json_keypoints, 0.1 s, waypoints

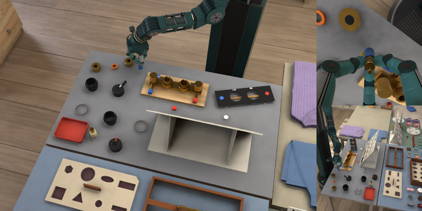R 341 -323 91, 0 0 -100, -23 97 0, 12, tips 0 -15 152, 15 9 152, -9 5 151. Base. Camera 1197 227 1321, -46 -25 -85, -43 90 -3
{"arm": {"points": [341.2, -323.0, 211.4, 345.2, -338.4, 91.4, 337.7, -307.3, 91.4], "thumb": [0.0, -15.4, 151.9], "index": [14.9, 8.6, 152.1], "middle": [-9.0, 5.2, 151.4]}, "base": [0.0, 0.0, 0.000]}

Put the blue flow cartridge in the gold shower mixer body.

{"arm": {"points": [338.1, -300.3, 234.3, 340.4, -309.6, 114.3, 335.7, -290.1, 114.4], "thumb": [0.0, -4.4, 146.9], "index": [-0.1, 0.6, 144.1], "middle": [2.0, -0.8, 144.4]}}
